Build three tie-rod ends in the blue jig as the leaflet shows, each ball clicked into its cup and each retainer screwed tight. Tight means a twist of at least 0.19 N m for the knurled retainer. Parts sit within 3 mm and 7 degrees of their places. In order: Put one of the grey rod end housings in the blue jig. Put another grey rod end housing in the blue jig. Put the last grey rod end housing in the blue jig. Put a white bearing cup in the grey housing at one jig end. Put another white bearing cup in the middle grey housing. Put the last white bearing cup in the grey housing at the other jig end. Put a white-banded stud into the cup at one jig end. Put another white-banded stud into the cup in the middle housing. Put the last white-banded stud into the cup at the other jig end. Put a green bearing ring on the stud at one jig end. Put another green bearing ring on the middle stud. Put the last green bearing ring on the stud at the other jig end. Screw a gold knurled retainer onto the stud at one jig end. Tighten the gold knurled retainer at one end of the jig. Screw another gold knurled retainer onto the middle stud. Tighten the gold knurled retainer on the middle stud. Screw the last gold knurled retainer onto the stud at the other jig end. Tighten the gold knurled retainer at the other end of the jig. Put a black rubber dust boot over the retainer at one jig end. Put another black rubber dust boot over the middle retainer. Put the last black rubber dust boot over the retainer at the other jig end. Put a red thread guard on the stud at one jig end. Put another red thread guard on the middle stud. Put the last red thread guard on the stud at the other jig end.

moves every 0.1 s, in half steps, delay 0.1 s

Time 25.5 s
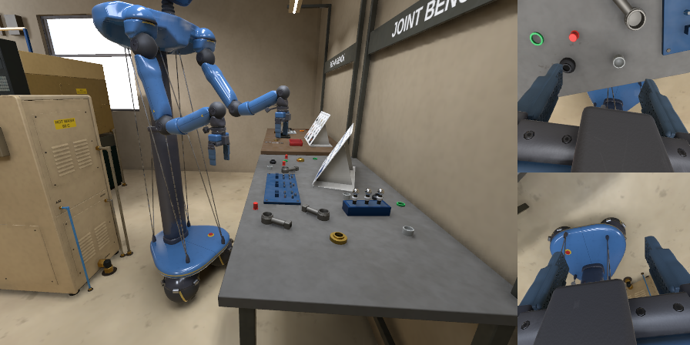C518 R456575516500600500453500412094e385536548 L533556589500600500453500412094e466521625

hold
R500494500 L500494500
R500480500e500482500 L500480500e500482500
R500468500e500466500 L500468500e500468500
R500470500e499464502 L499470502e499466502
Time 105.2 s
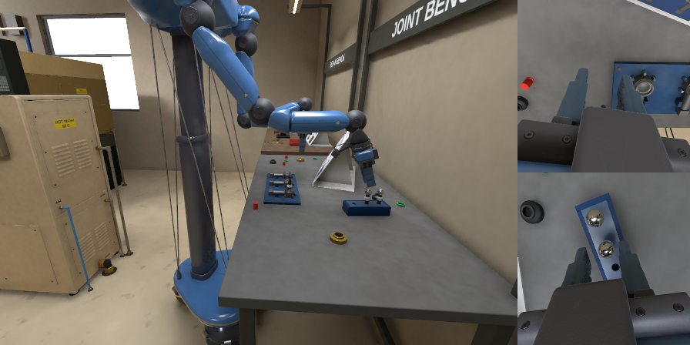C518 R602576451533594494484500401036e503514467 L559571559500600500476500403038e483532578

hold
R500512500
R501526498
R502538497
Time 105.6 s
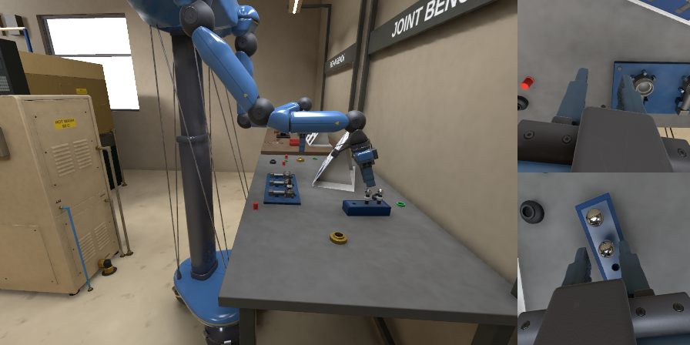C518 R602577451534594494484500401036e503514467 L558571559500600500476500403038e483532578

R504544498
R504538498
R503524500500500500464
R500514500
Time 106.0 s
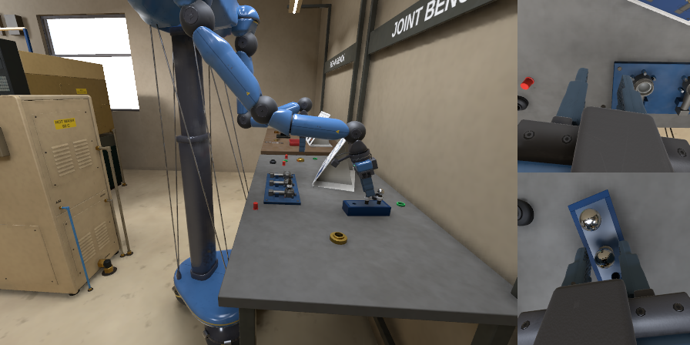C518 R603586450534594494483500401036e506512466 L559571559500600500476500403038e483532578

R502506501
hold
R500498500
hold
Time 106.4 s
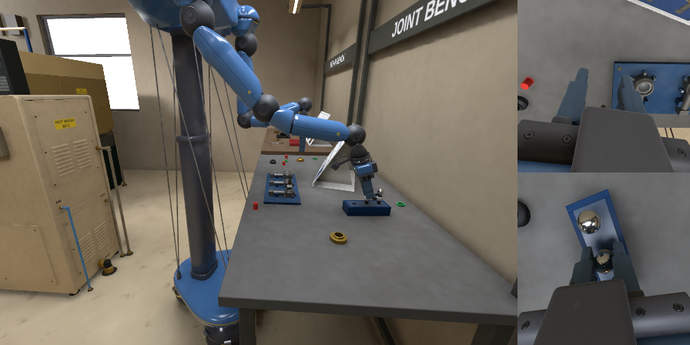C518 R603588450534594494483500401023e507511466 L559571559500600500476500403038e483532578

hold
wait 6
R499482502 L496498489492494504490
R497462500 L488496476481488508500
R490442507507500500500 L482492458468478516500
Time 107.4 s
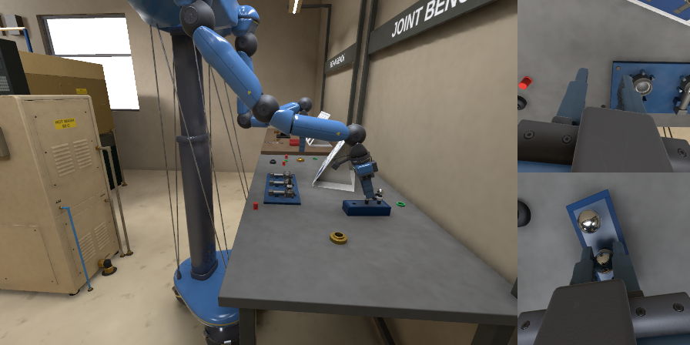C518 R603587450534594494483500401023e507512466 L558571558499600497478497402038e483532578

R474432518518500503500 L476490443457468523500
R448450535537502508500 L475488438455464529500
R423472551554502512500 L475486438456462531500
R412480558563502510500 L476486439456462534500
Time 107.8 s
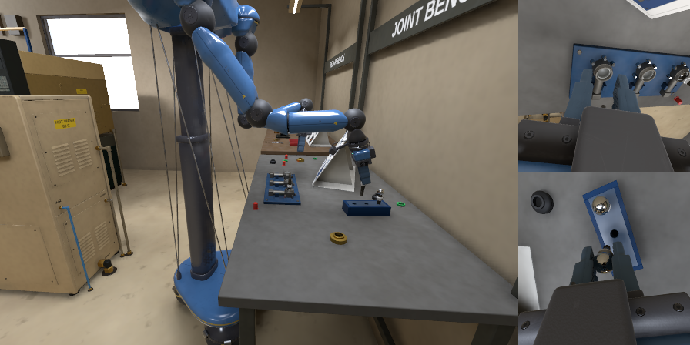C518 R597574455531595508482514403023e500516465 L554569547487594468502468405028e484532578

R412480561565502507500 L477486442458462538500
R411478563566500503500 L479484446460462542500
R412476561567500498500 L479484449463462545500
R414474560566500496500 L481484450465464546500
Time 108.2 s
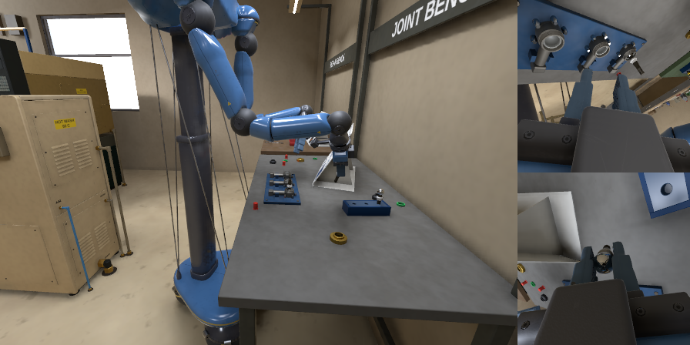C518 R578570468527582550480556420023e486524463 L549566534477573436540447426028e483532578

R415472558565502492500 L482482451466466547500
R414470555565502487500 L484482452468466548500
R416470554566502483500 L484484455467468550500
R418470551561504479500 L484484455468470551500
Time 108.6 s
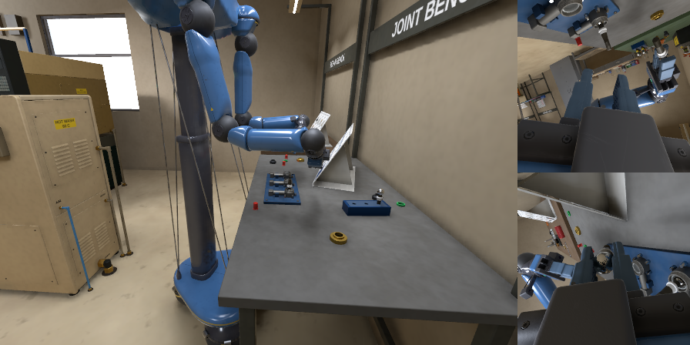C518 R559564480532547582484588456023e469530467 L545562523476545414576453455028e479532578

R423472544554506479500 L487484457470472552500
R442478533542506482500 L488484460470474552500
R464486520527504488500 L490486464472476549500
R484492511514502495500 L491490473478482539500
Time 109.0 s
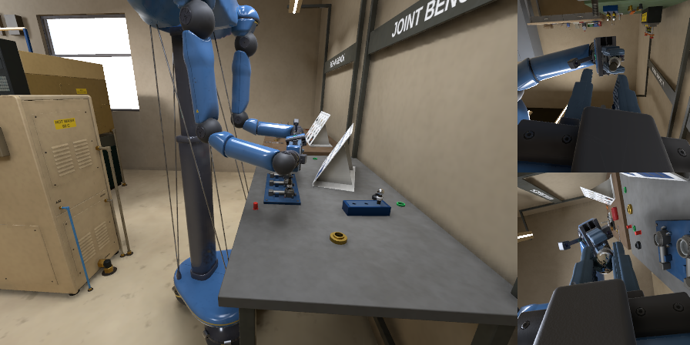C518 R543558490539507592498600494023e453532474 L542559513485514402597481482028e474531579

R496498502506500499500 L495494484484488523500
L499498492493494512500
L500498497
hold
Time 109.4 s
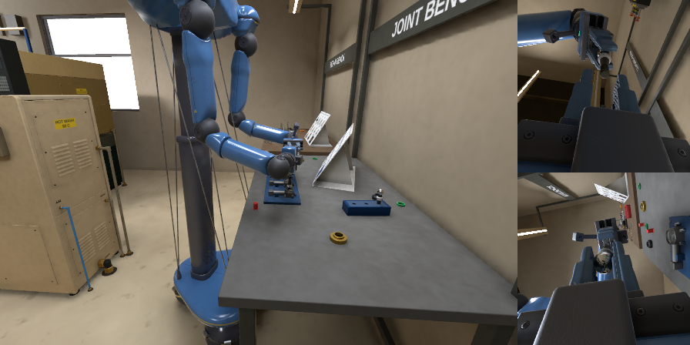C518 R541557491540500592500600500023e452532475 L541557509493500400600501493028e471531580

hold
L500500490
L500500477498502499500
L498500466
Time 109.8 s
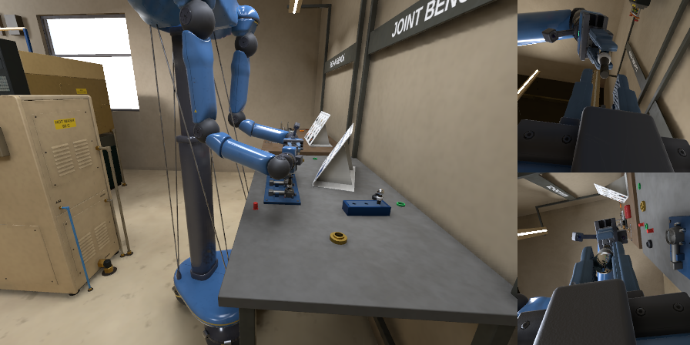C518 R541557491540500592500600500023e452532475 L541557508493500400600501493028e471531580

L498500460
L497500468
L497498478500500500472
L499498489
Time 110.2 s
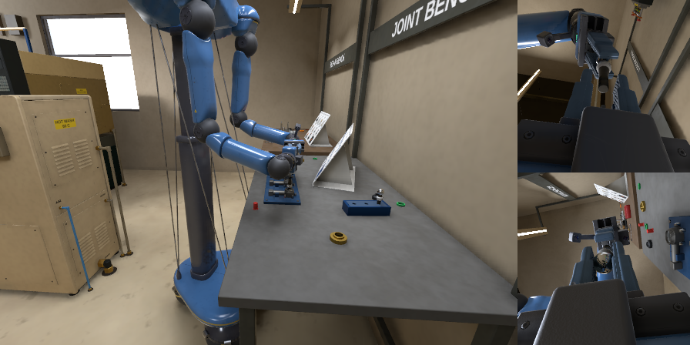C518 R541557491540500592500600500023e452532475 L541557500492499400600500492028e473531581

L501498496
hold
L500500500
hold
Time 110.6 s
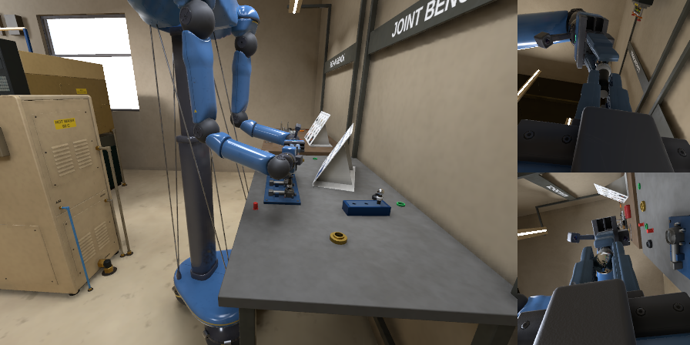C518 R541557491540500592500600500023e452532475 L541557499492499400600500492011e474531581

hold
hold
hold
R500498500500500500515
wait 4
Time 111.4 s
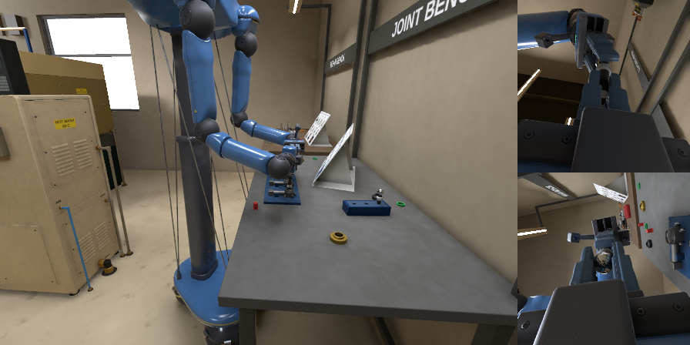C518 R541557491540500592500600500023e452532474 L541557499492499400600500492011e474531581

hold
R495500494 L500498507
R487500477 L499500522
R488494466491500505500 L496506525506508495500
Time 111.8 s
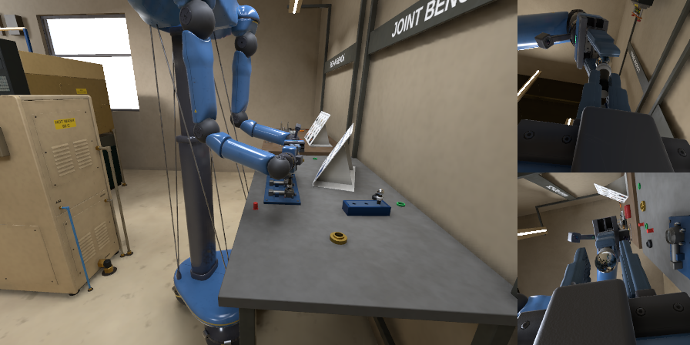C518 R541557490540500592500600500038e452532474 L541557499492500400600500492011e473531581

R498484463473502515500 L491512521518520486500
R525492464461502521503 L489516514529532479500
R564510463454504523500 L488518509534538476500
R592526462449504521500 L490520507536540472500
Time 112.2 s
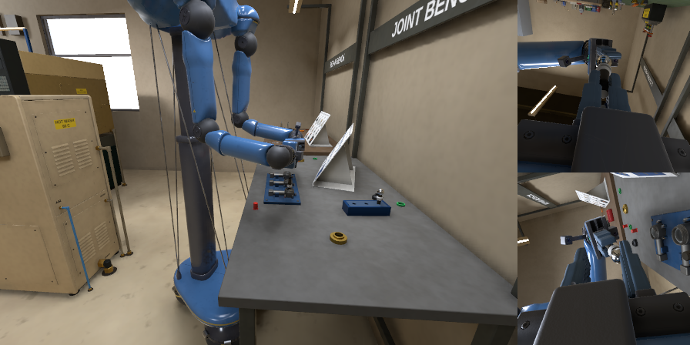C518 R541555482540520590490598483038e453532474 L539560504479513403597493478011e476532580

R602536460444504517500 L491520505538540471500
R603538455440506512495 L491520508538538471500
R599536453437506507500 L491520508539536469500
R599534453436506501500 L490520507537534468500
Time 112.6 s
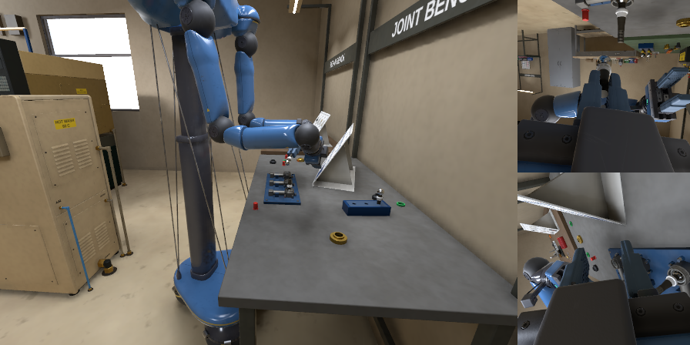C518 R563563473537559571477580445041e469530466 L537565506459546421583484447011e485532578

R599532453435504496500 L491518508538532467500
R601530451436502491500 L495518509538530464500
R603530451435500486500 L497520508538530464500
R603528451436498481500 L500520507538528464500
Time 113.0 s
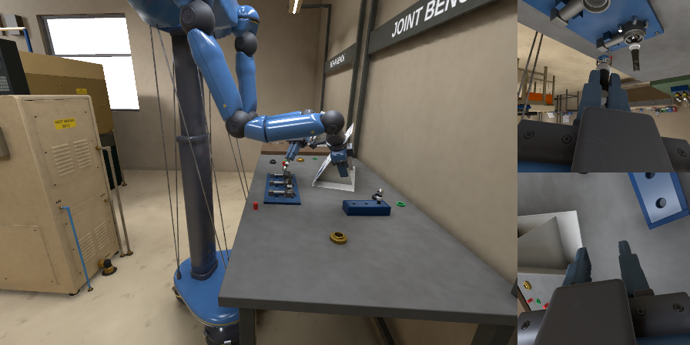C518 R586570463541585535476547415036e485524465 L535569508459577451563485424011e489532575

R601524454439496478500 L500518507538524461500
R585518462449494478500 L500516507536520457500
R558510474464494485500 L501514508533516457500
R530506488480496490500 L502510507528512464500
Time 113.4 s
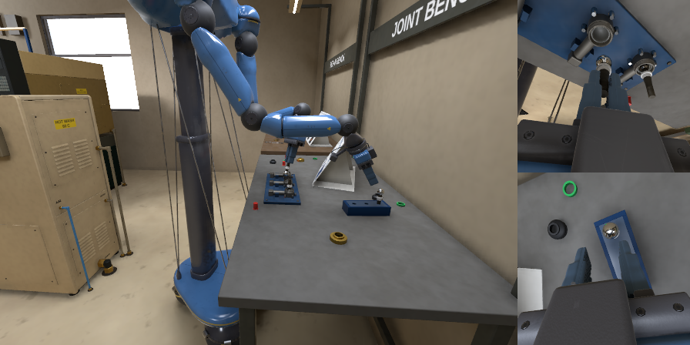C518 R608575453553585498483508402036e498518467 L535574509480597483543494410011e490532573

R509504495 L499506504520508475500
R498502499498500499500 L499504502511504486500
hold
hold
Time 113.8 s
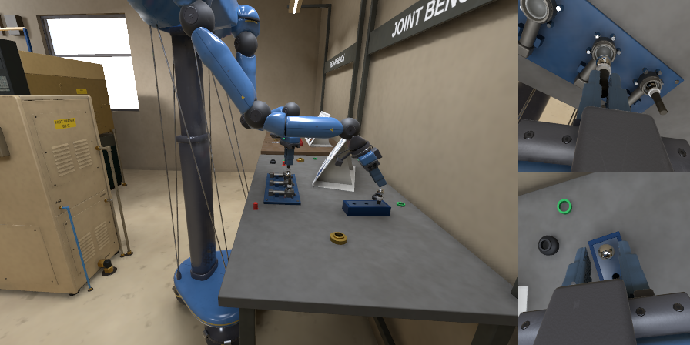C518 R612575451557582492485500401036e500517468 L535576510500600500536500407011e488532573

L502498501
R500500500
hold
hold
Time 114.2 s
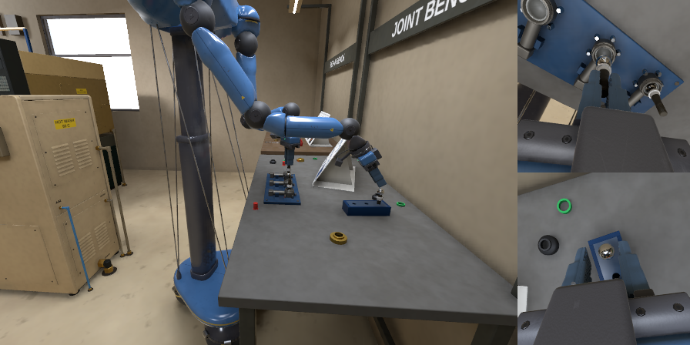C518 R612576451557582492485500401036e500517468 L535576510500600500536500407011e488532573

R498502499 L498498499
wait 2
L499498502
hold
R500500500 L500500500
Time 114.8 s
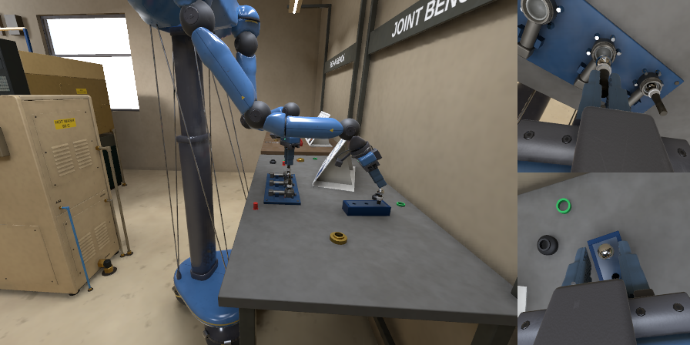C518 R612576451557582492485500401036e500517468 L535576510500600500536500407011e488532573

R503510500 L500508500
R508524499 L500518500
R514536498 L499530502
R514542498 L500534500
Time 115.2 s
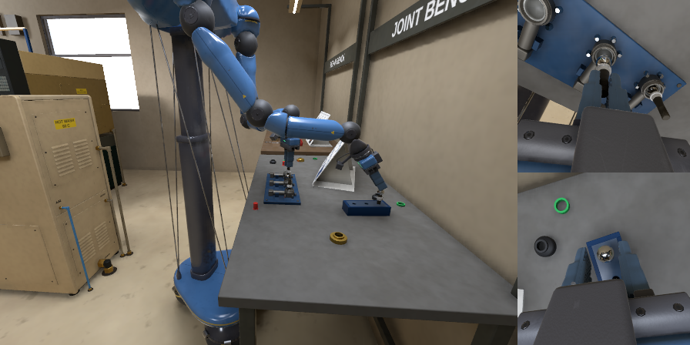C518 R613580450557582492485500401036e502516467 L535579510500600500536500407011e488532573

R511536499 L500528500
R508526499498500499464 L499522502
R503512500 L499518502
R500502500 L499516502
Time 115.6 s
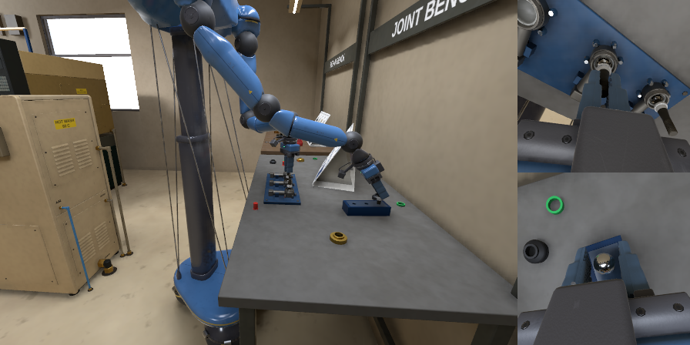C518 R616587450557582491485500401036e508511467 L535585510500600500536500407011e488532574

hold
L499512502
R503502500 L500504500
L499494502
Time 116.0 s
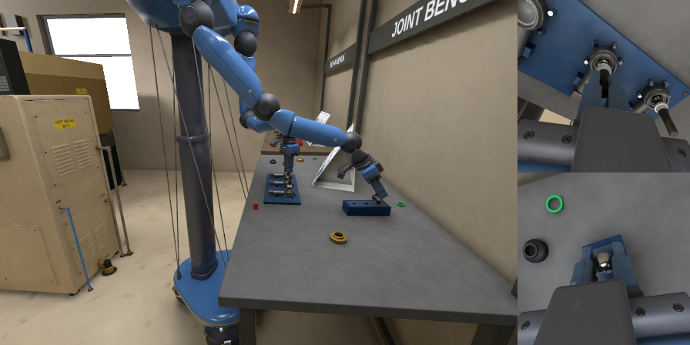C518 R615587450557581491485500401023e508510467 L535585510501600500536500407011e488532574

L499486502
L500484500
L500490500
hold
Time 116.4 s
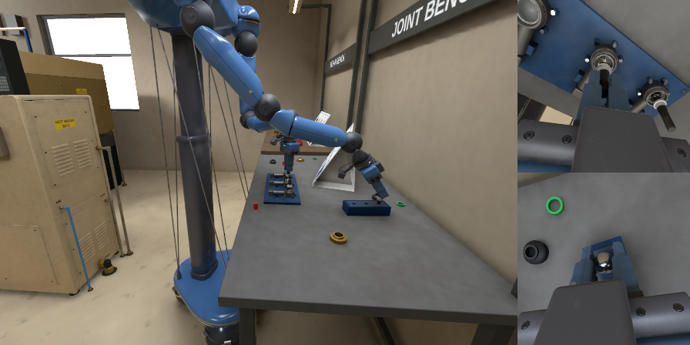C518 R616587450557581491485500401023e508511467 L535583510500600500536500407011e488532574

L500498500
hold
R500500500
R500486500 L500504500
R497468500502500501500 L500508500
R490442507506500499500 L498508499
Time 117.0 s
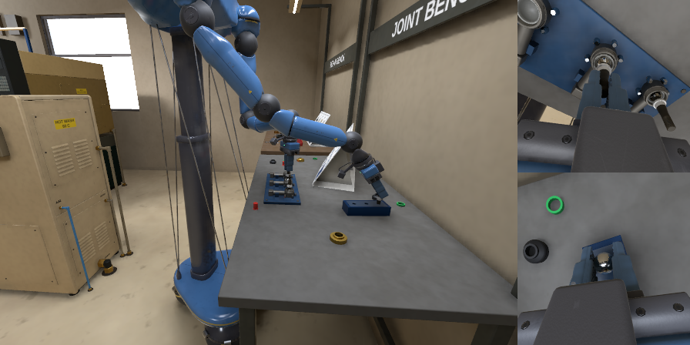C518 R616586450557582491485500401023e507511467 L535583510500600500536500407011e488532574

R477426517514502498500 L497506500498500499517
R452440536531502496500
R428460553546500493500 L499496502
R417470562554500489500 L500482500
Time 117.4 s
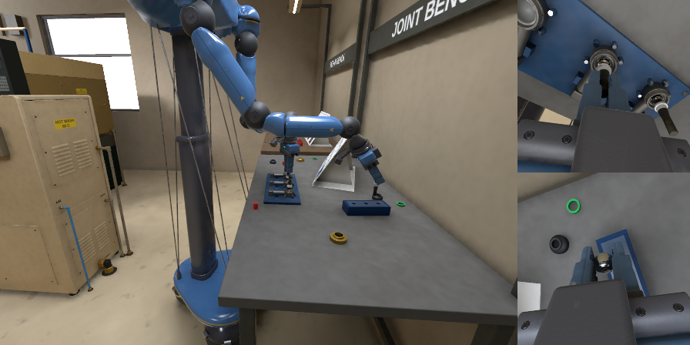C518 R610573454558582501484512402023e497519467 L535585510500600500536500407011e487532574

R417468562554502489500 L500462500
R417468562554502489500 L503434502
R418468563555504487500 L508414506499498502500
R420468562555504487500 L511424509487494510500
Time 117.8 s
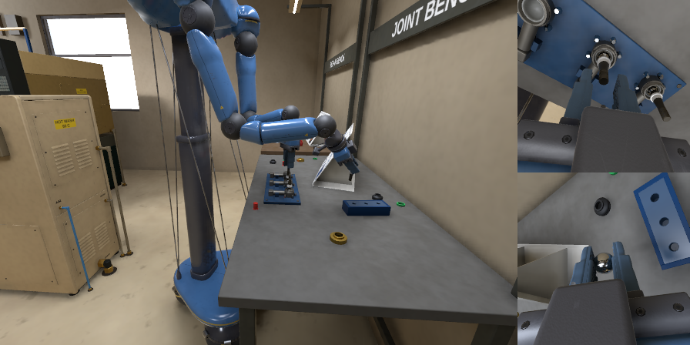C518 R591566468564570531485551415023e476528469 L536576510500600499536499407028e488532574

R419466559555504487500 L513444510471488521500
R418464558555506487500 L511462509462480533500
R418464558554508486500 L509472505460474542500
R418464558554508486500 L510476503459472547500
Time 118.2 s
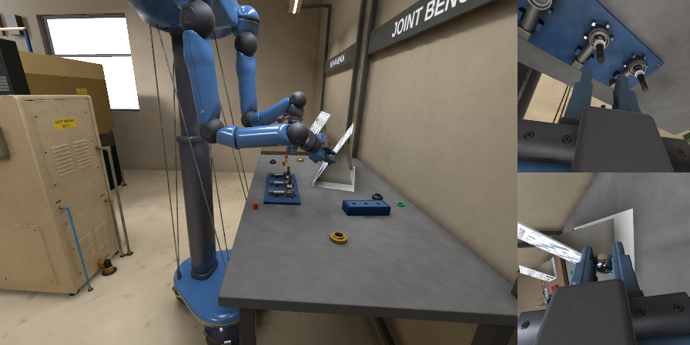C518 R573559481572546552489582444023e455532474 L538563512486597480546488412028e489532574

R417464555554510486500 L510476503461472548500
R420464552552510485500 L511476506462474549500
R425468545548510487500 L512478507462476549500
R443476532537508491500 L514478508465478549500
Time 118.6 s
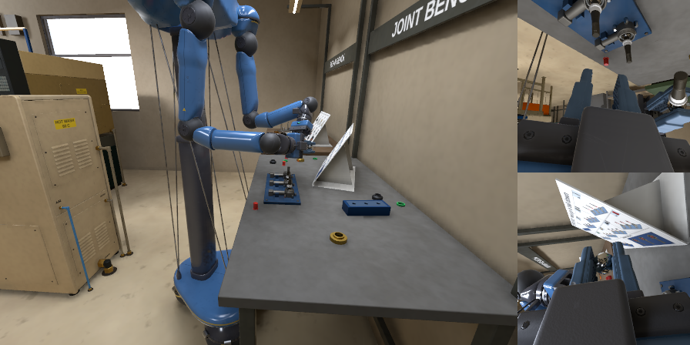C518 R555551493579516560496598480023e433530481 L540557513462576447568485429028e492532575

R465486519525506494500 L517476508463480548500
R485494509 L520476507461480543500
L521478509459478539500
L524476508457472533500
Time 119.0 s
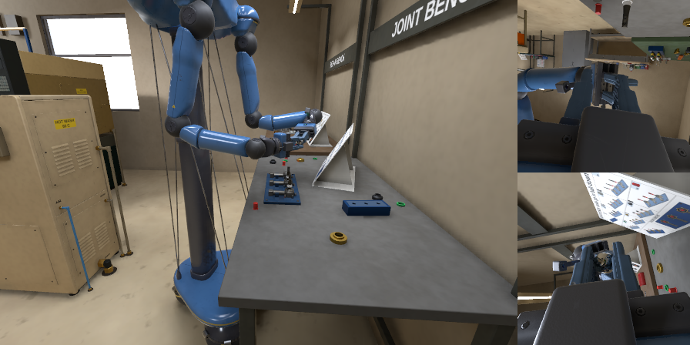C518 R546547498582500557500600499023e423527482 L544552515451540423583494444028e494531576

L523478510458468528500
L517482508467474520500
R497498500501500498500 L511488506479484511500
L503496502491492505500
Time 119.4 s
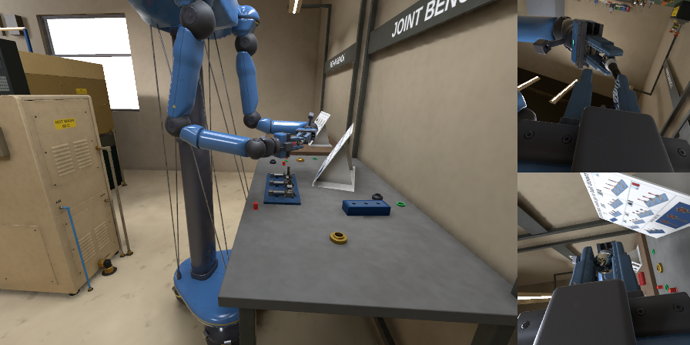C518 R546548498582501558500600499023e423528482 L549548517464505407593499464028e491532577

hold
L501500498
L501498498500500500500
L500498500
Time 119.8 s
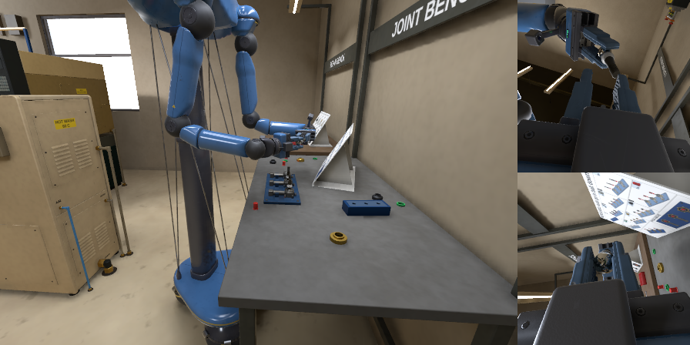C518 R546547498582500558500600500023e423528482 L550547517468500405595500468028e490532577

L499500502
R499498502
R500498503
hold
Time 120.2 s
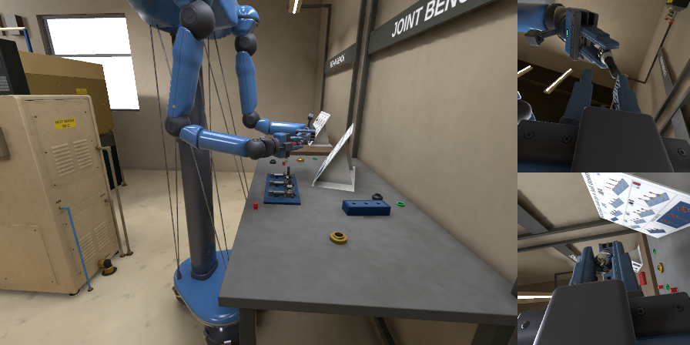C518 R546547498582500557500600500023e423527482 L550547517468500405595500468028e490532577

R500498500
hold
hold
L502498497500506500500
L508500493500514500500
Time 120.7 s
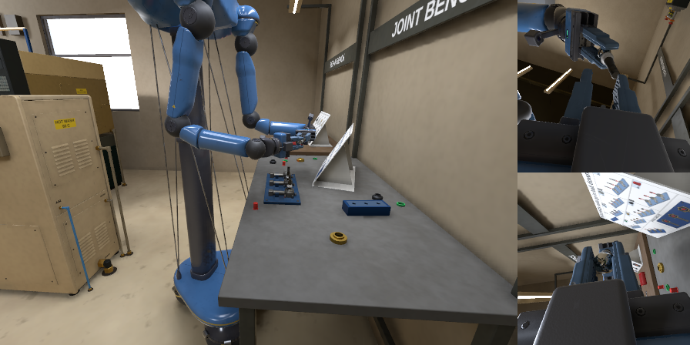C518 R546547498582500558500600500023e423527482 L550547517467500406594500467028e490532577

L516502489500522500500
L518500486500528500500
L505500474500522500500
L490500464500512500500
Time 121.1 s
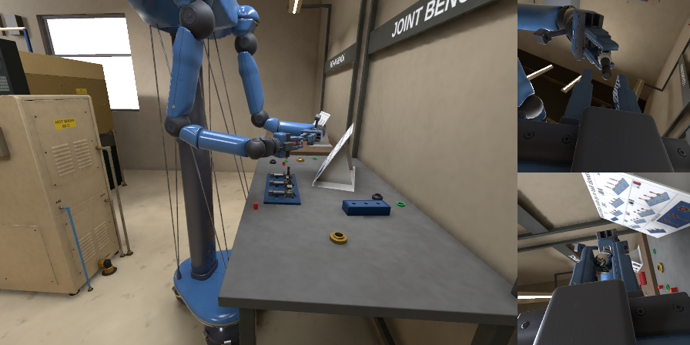C518 R546547498582500557500600500023e422527482 L553547515451500413587500451028e502530576

L480498464
L480498470501500498472
L488500483
L496500495
